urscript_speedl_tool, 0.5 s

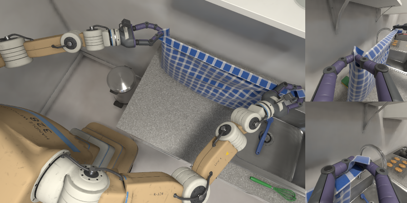R 505 644 236, 89 11 45, 45 0 -89, 0, tips 0 -8 146, 0 5 145. L 31 647 464, 97 12 21, 21 0 -98, 0, tips 0 5 146, 0 -11 148. Camera 1956, 1 96 29, 100 -1 0

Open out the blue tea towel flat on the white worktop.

speedl(in_tool([-0.044, 0.014, -0.060, -0.04, -0.06, 0.00]), a=5) # right
rq_move(255) # right
set_thumb([0.000, 0.003, -0.001]) # right
set_index([0.000, -0.004, -0.002]) # right
speedl(in_tool([-0.042, 0.059, -0.025, -0.07, -0.02, 0.01]), a=5) # left
rq_move(255) # left
set_thumb([0.000, 0.000, 0.000]) # left
set_index([0.000, 0.000, 0.000]) # left
